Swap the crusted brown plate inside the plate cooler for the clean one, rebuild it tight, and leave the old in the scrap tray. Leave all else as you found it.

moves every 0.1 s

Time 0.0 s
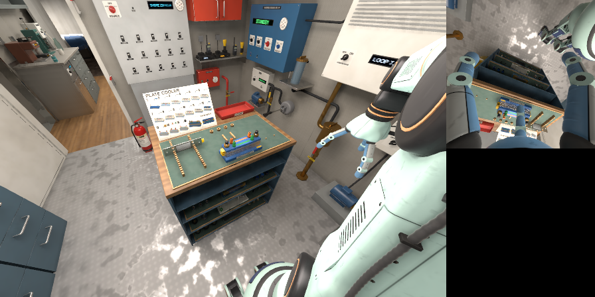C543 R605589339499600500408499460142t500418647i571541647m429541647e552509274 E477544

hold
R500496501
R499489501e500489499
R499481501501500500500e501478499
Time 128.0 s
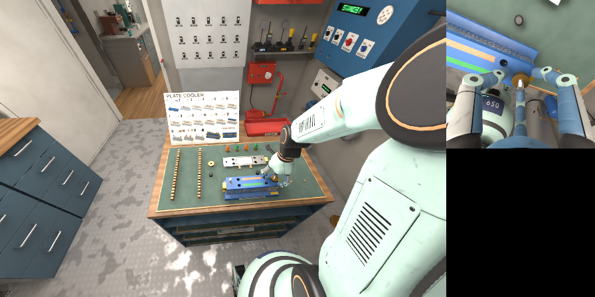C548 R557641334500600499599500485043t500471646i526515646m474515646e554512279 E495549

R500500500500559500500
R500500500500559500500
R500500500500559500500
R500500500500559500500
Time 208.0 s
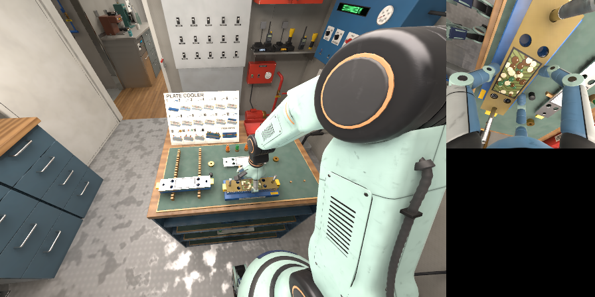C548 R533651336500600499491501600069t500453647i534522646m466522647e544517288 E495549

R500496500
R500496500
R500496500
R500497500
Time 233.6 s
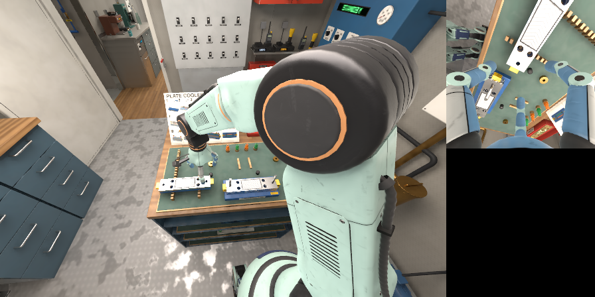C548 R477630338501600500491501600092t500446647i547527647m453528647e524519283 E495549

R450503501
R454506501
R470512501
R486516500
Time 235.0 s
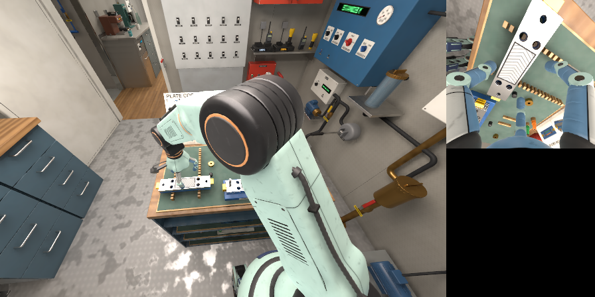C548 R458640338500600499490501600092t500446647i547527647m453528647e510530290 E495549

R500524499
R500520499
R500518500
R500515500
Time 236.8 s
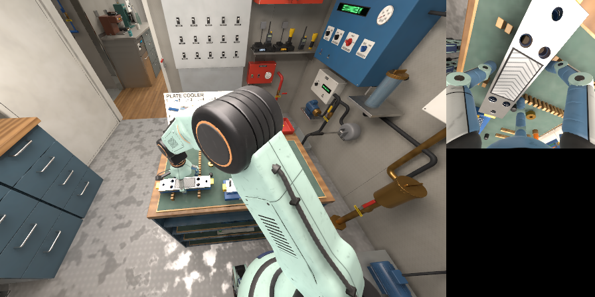C548 R458653338500600500490500600091t500447647i546527647m453527647e506535293 E495549

hold
hold
Rt500509499i493495499m507495499
Rt500513498i491492498m508493498
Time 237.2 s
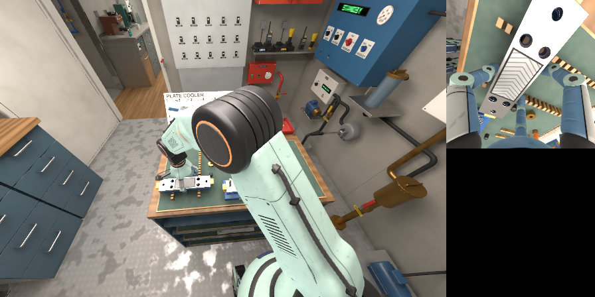C548 R458653338500600500490500600072t500452647i536522647m464522647e506535293 E495549

Rt500516496i489490497m509491497
Rt500520496i489488497m509489497
Rt500522495i491486497m508488497
Rt500525494i493484497m507486497
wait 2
R500499501
R500497501
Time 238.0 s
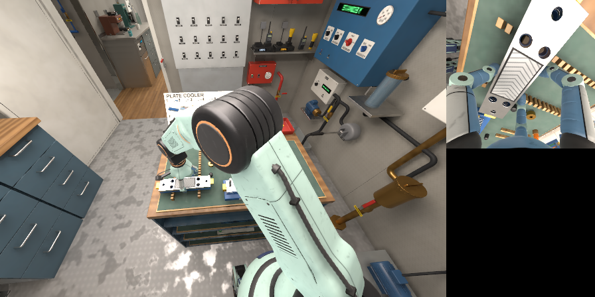C548 R458653338500600500491500600067t500453647i533521646m467521646e506535293 E495549

R500495500
R500495500
R500495500
R500495500
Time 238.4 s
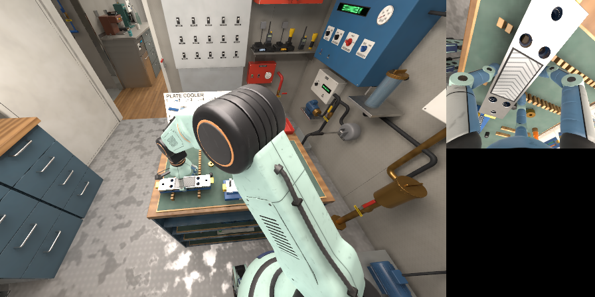C548 R458651338500600500490500600067t500454647i533521646m467521646e507534293 E495549

hold
R500497500
R500498500
hold
hold
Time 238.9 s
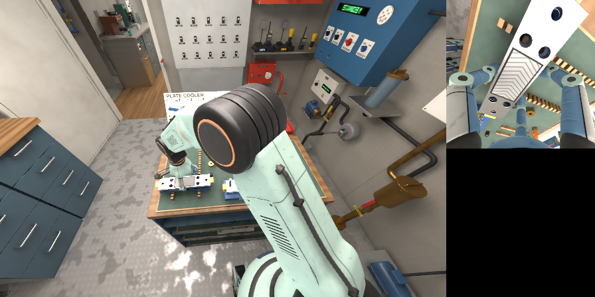C548 R458651338500600500490500600067t500454647i533521646m467521646e507534292 E495549

R500489500
R500477500
R500467500
R501464500
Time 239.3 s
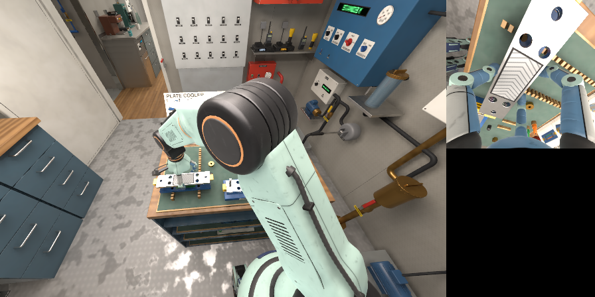C548 R458642338500600500490500600067t500453647i532521647m467521646e509530290 E495549

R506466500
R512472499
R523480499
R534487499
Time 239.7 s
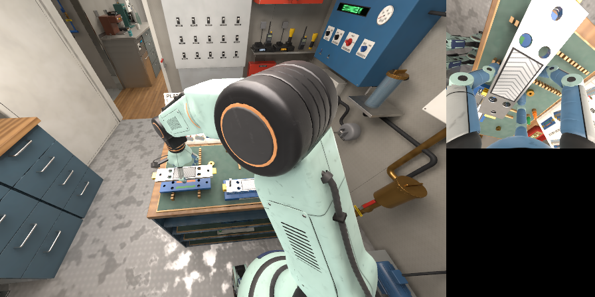C548 R463630337500600500490500600067t500453647i532521647m467521646e516524286 E495549

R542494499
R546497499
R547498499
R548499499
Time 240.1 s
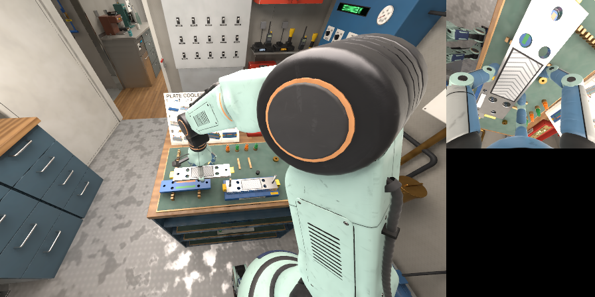C548 R483629337499600500490500600067t500453647i532521647m467521646e527517282 E495549

R548499499
R548499499
R548499498t500489502i507508502m493506502
R548501498499501499500i510515503m491513503
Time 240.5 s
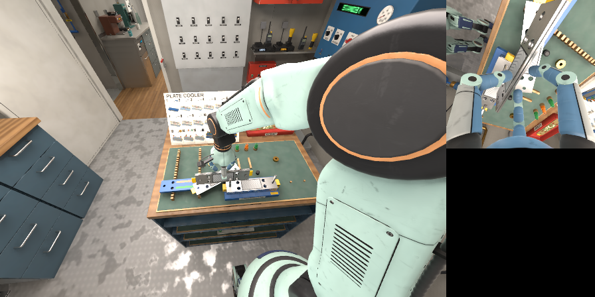C548 R503629336499600500490500600043t500472643i528510645m471511645e537513277 E495549

R548501499t500484504i507512502m493510503
R548500499i502503500m498503500
R547500499t500501500i499499500m501499500
R544502498i499498500
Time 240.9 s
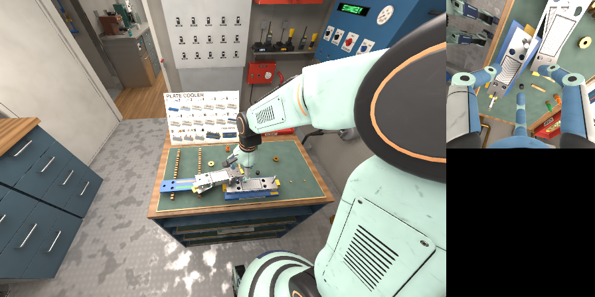C548 R522629336499600499491501600068t500456647i535521647m465521647e545510274 E495549

R531509499
R516514500
R506511500
hold
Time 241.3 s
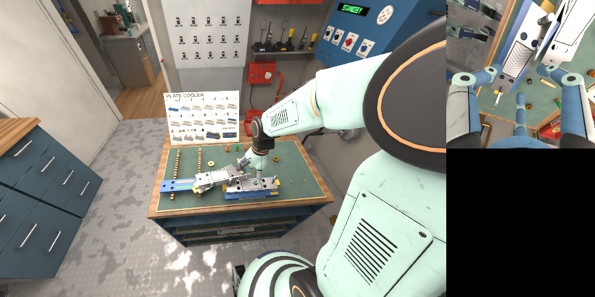C548 R533633335499600499491501600065t500457647i534520647m466520647e547511275 E495549

hold
hold
hold
hold
hold
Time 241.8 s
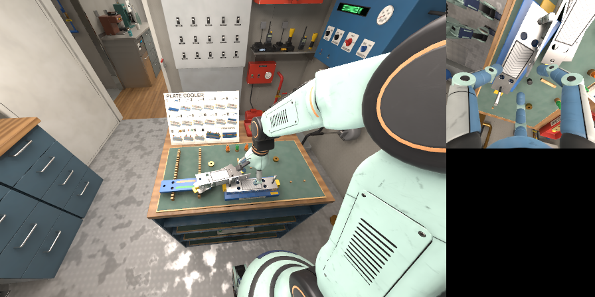C548 R533633335500600499491501600065t500457647i534520647m466520647e547511275 E495549

R500490500t500512500i489494500m511494500
R498481500501500500500
R492482498502499500500t500513500i491494500m509494500
R485488497502498500500t500506500
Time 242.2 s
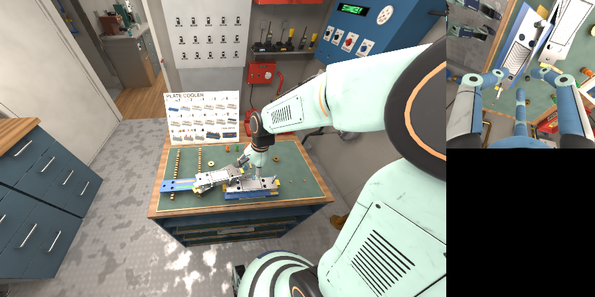C548 R531627335500600501490499600040t500471647i524514647m476514647e547509271 E495549

R476494495503497500500t500501499i498499499m502499499
R469498494505495501500t500504499i494497498m506497498
R465500493506494501500t500502500i499500500m501500500
R464501492506495501500
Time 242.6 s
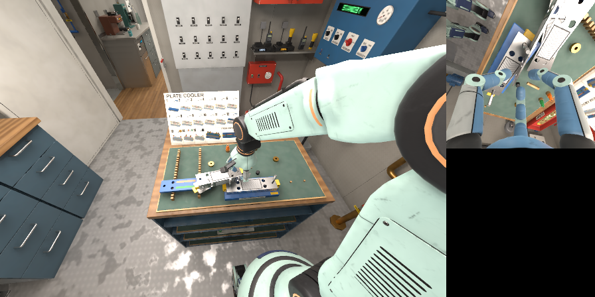C548 R517626333499600509483491598034t500474646i521512646m479512646e545508267 E495549

R464501492505495501500i502501501
R466501493505495502500
R473502494505496502500m499500500
R480503495503497501500
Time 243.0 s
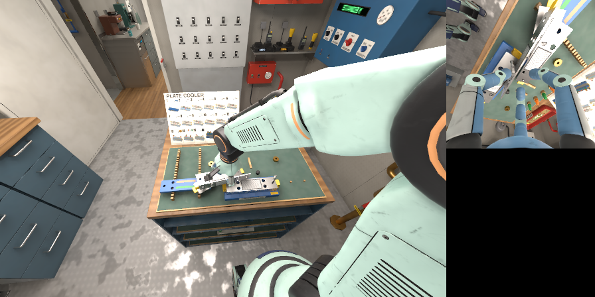C548 R504627330497599516477484596036t500473647i522513647m478513647e542508266 E495549

R489503498501498501500
hold
hold
hold
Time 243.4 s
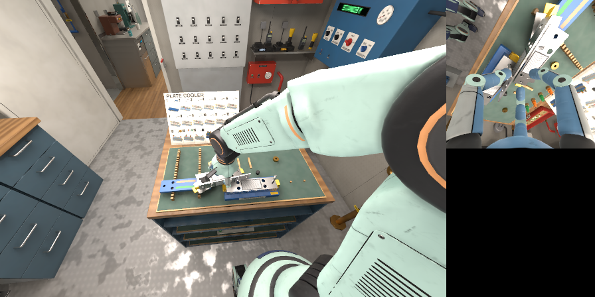C548 R502627330497599516476483596036t500473647i522513647m477513647e541509266 E495549

hold
hold
hold
R500508501
R500517502499500499500
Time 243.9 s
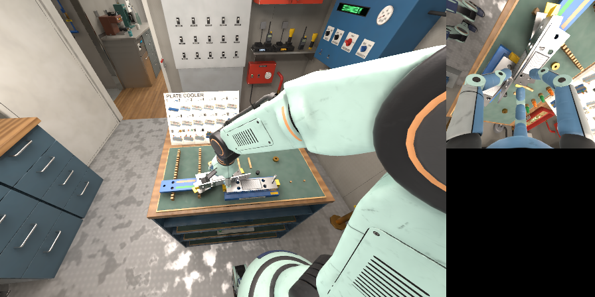C548 R502630330497599516476483596036t500473647i522513647m477513647e541509267 E495549

R500519503
R500517503499500500500
R501514502
R500510501
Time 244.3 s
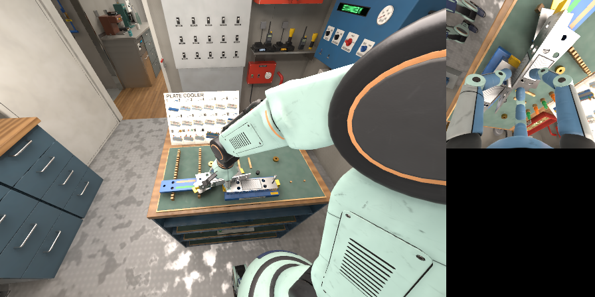C548 R502637331497599515476485596036t500473647i522513647m477513647e537511273 E495549

R500505500
hold
R500500500
hold
Rt500505500i495497500m505498500
hold
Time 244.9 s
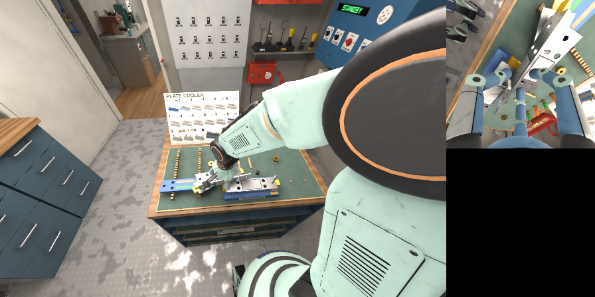C548 R502638331497599515476485596034t500475647i521512647m478513647e537512274 E495549

Rt500505500i495497500m505497500
Rt500505500i495497500m504497500
Rt500505500i495497500m504497500
Rt500505500i495497500m505497500
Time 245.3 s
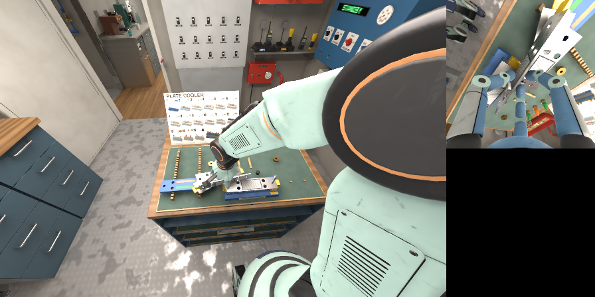C548 R502637331497599515476485596020t500482647i515509647m484509647e537512274 E495549

Rt500505500i495497500m505497500
Rt500505500i495497500m505497500
Rt500505500i495497500m505497500
Rt500505500i494497500m505497500
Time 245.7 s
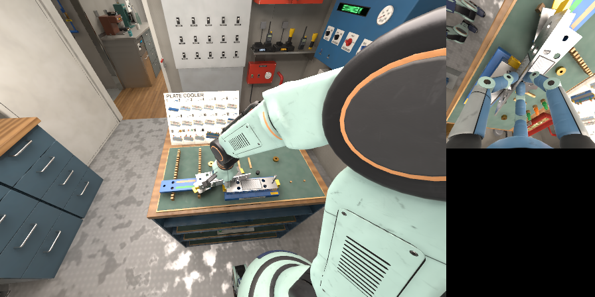C548 R502637331497599515476485596008t500487647i510506647m489506647e537512274 E495549

Rt500501500i499499499m505497499
Rt500500499m506496499
Rt500505498i494495497m505496497
Rt500510495i489493494m507494494
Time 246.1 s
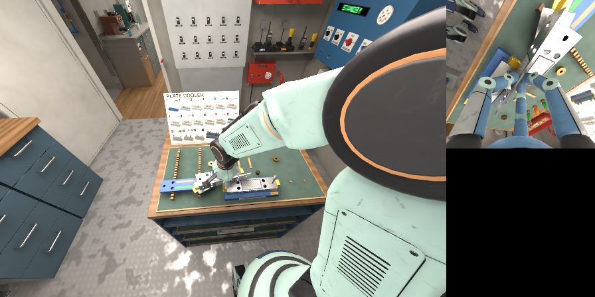C548 R502637331497599515476485596004t500488647i508505647m493505647e537512274 E495549

Rt500512494i485491491m512492491
Ri487492492
Ri489492493
Ri488492492
hold
R500499500
R500495501
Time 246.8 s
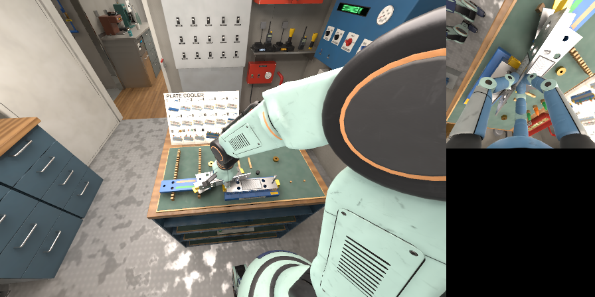C548 R502637331497599515476485596001t500489646i505504646m494505646e537512274 E495549

R500491501
R500487503
R500483505
R500481507
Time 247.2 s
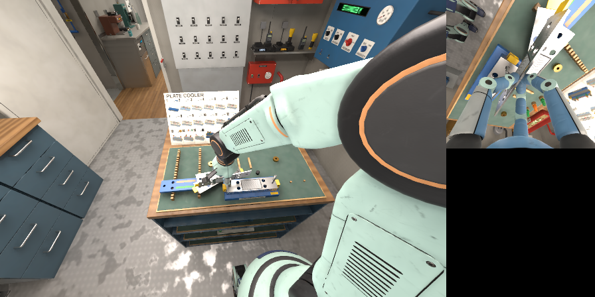C548 R502632332497599515476485596001t500489646i505504646m494504646e539510271 E495549

R500483507
R499490505
hold
hold
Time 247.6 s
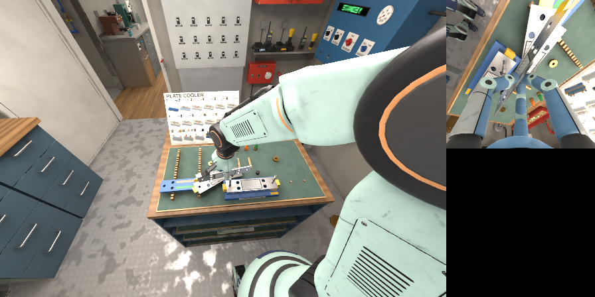C548 R502627334497599515476485596001t500489646i505504646m494504646e540510270 E495549

hold
hold
R507501509496501499500
R514503520493502499500
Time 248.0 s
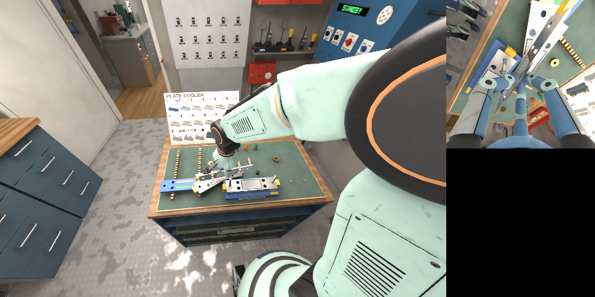C548 R504628337498599511477489597001t500489646i505504646m494504646e539510272 E495549

R521505530489503498500
R525505536487504498500
R525506537487504498500
R526506537487504497500
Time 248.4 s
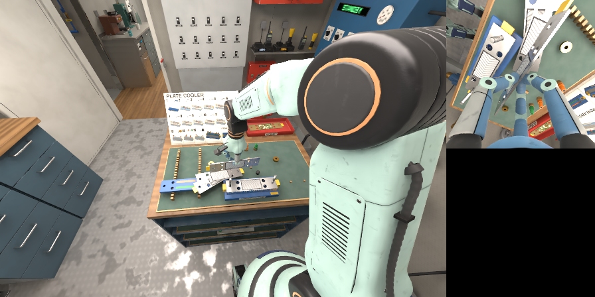C548 R514630351500600492482508598001t500489646i505504646m494504646e538517287 E495549

R526506536487504497500
R526506537487504497500
R525507537487504497500
R524508534487504498500
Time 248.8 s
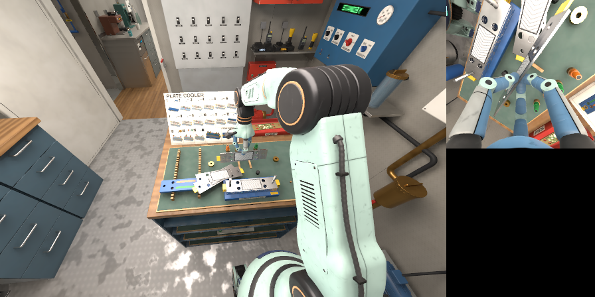C548 R524632365503596474488526596001t500489646i505504646m494504646e539532307 E495549

R518512525490503498500
R512516516494502498500
R506520508
R502523503
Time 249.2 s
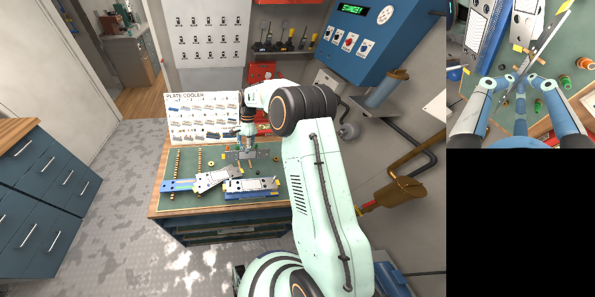C548 R530640373503593463491537593001t500489646i505504646m494504646e541544318 E495549

R500523501500500500500
R500521500
R500514500
R500508500
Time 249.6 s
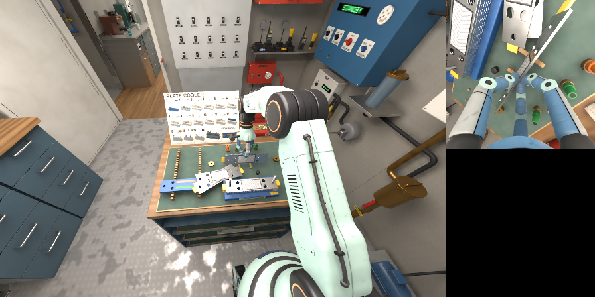C548 R530647373503593463492537592001t500489646i505504646m494504646e540548321 E495549

R500505500
R500504500
hold
hold
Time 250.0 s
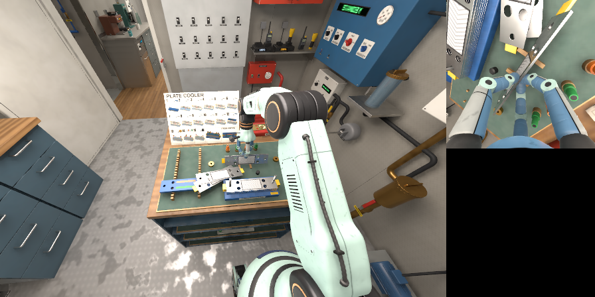C548 R530649373503593463492537592001t500489646i505504646m494504646e540549322 E495549

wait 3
Rt500496499i503500500m497501500
hold
Rt500496499i503501500
Rt500496500i503501500m497502500
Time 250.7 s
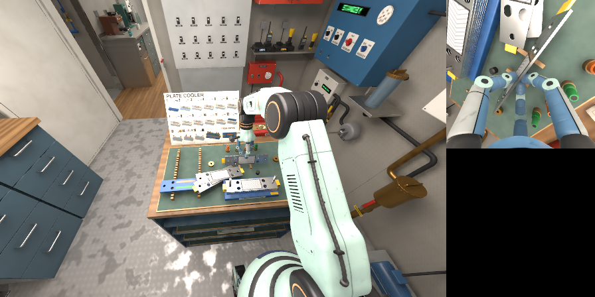C548 R530649373503593463492537593006t500485646i507505646m491505646e540549322 E495549

Rt500496500i503501500
Rt500495500i503501500m497502500
Rt500494501i503501500m497502500
Rt500493501i503501500
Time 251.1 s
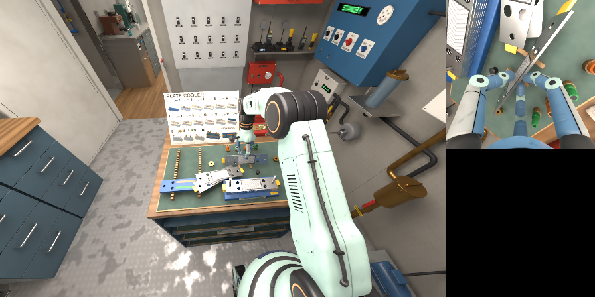C548 R530649373503593463492537593014t500480646i510506646m488507646e540549322 E495549

Rt500493501i503501500m497502500
Rt500493501i503501500m497501500
Rt500493501i503501500m497501500
Rt500493501i503501500m497502500
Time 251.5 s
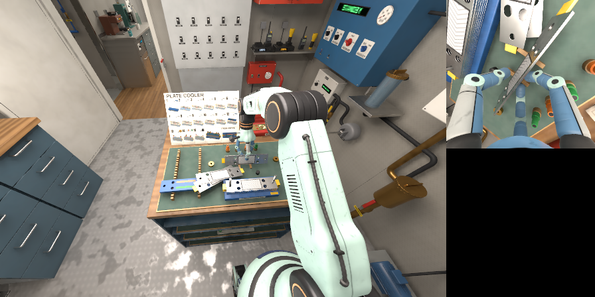C548 R530649373503593463492537593026t500470647i514508646m485509646e540549322 E495549

R500501501t500494500i503501499
R500503505501500500500t500494500i503502500m497502500
R499506508502500500500t500494500i503502500m497502500
R499508510503500500500t500493500i504502500m497502500
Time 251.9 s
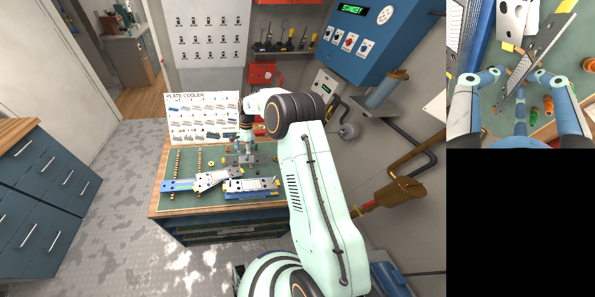C548 R530650375503593465492536593036t500462648i517510646m482511646e540551322 E495549

R499510510503500501500t500493500m496502500
R499511509503500501500t500494499i504501499m496502500
R499511507504500500500t500494500i504501500m496502501
R499512506504500500500t500496500i505502501m495502501
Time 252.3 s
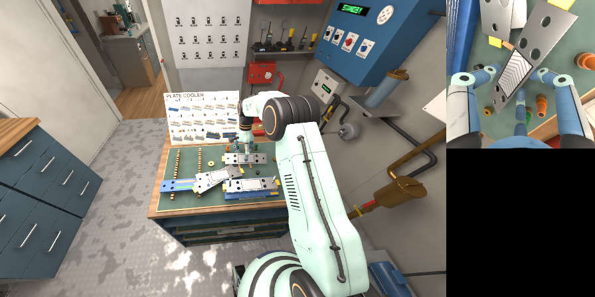C548 R530655379503595469491531595048t500454647i521512645m477513646e540554324 E495549

R500512505503500500500i505503501m496502500
R500510505502500500500i506504502
R499507505503500501500i505504501
R499504505i502501500
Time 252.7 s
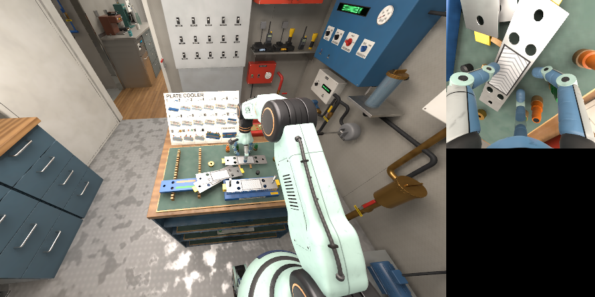C548 R529659382502596473491527596057t500452647i527516647m473515646e540555325 E495549

R500501505502500500500t500499499i499499499
R500495504502500500500i498499499m501500500
R500488503504500500500i497499500
R500481500508500501500i499500500
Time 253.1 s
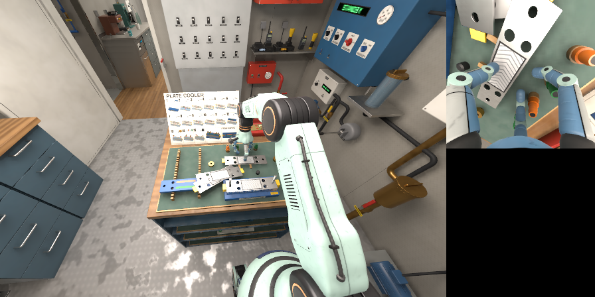C548 R529658383502597475491525597057t500451646i527515646m474515646e540554324 E495549

R500477497511500501500
R502476493512500501500
R503479489511500501500
R504484485509500501500
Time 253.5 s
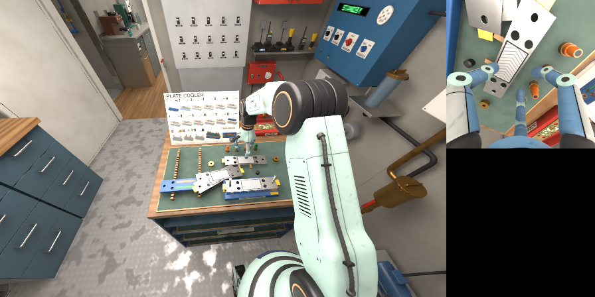C548 R530648381501600493491507599056t500451646i526515646m474515646e541538314 E495549

R505489484506500501500
R504494490503500500500
R501498497501500500500
hold
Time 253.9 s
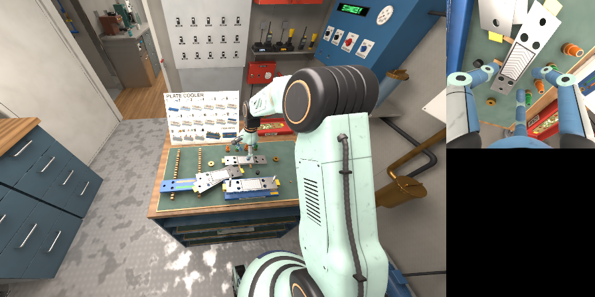C548 R531645377500600500491500600056t500451646i526515646m474515646e543532308 E495549

hold
hold
hold
hold
R500504500500500501500t500497500i519511500m481510500
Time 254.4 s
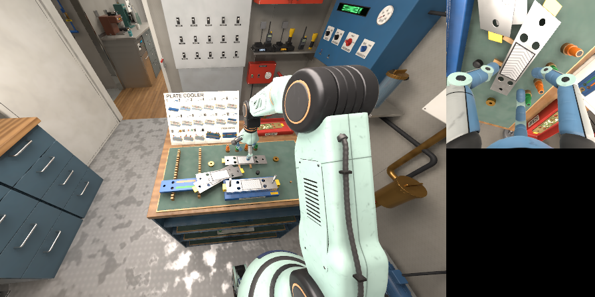C548 R531645377500600500491500600056t500451646i526515646m474515646e543532308 E495549

R501508501t500496500i520512500m480511500
R501509501499500502500
R501509500
R501509500500500502500m497502500
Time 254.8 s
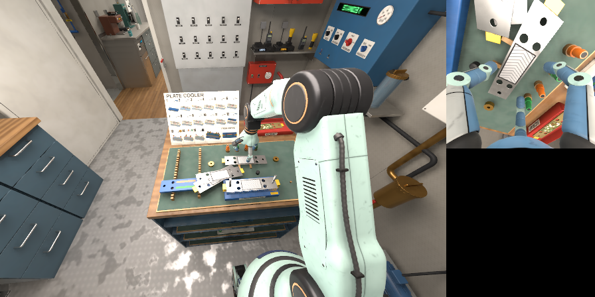C548 R532648377498600499491501600088t500447646i545526646m455526646e543534310 E495549

R500509500
R500509501500501502500
R501509501
R501509500500500501500
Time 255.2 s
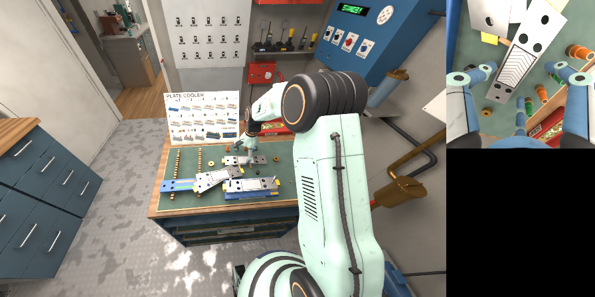C548 R532652377495600499492501600089t500447646i545527646m454526647e544536312 E495549

R500510499
R499511500
R499512500
R499511500
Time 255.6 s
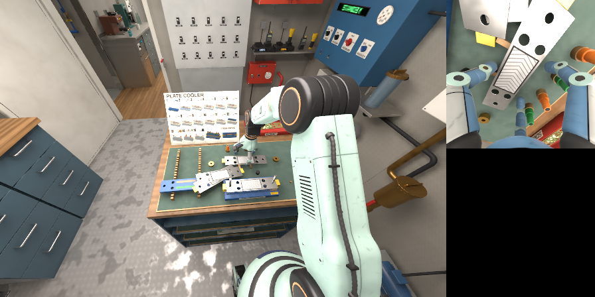C548 R532657377495600499492501600089t500447646i546527646m454526647e544538314 E495549

R499510499
R500506500
R500502500
hold
